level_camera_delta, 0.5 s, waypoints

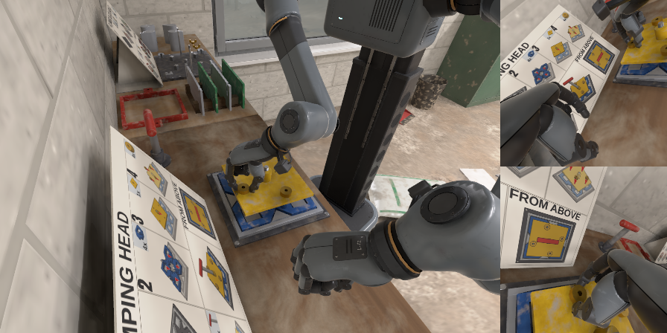R -3 465 458, 0 100 1, -93 0 38, 10, tips 16 28 123, 25 65 125, 6 45 64, -14 43 57. L 116 409 202, 0 100 0, 97 0 -24, 24, tips 17 -19 124, 26 -74 125, 6 -44 75, -13 -41 66. Camera 1324, 2 66 75, 100 -2 0

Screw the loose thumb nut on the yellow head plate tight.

R496498494499395500507t501493500i501505500m500499503r500499502 L500500500500500500501t500500500i500500500m500500500r500500499
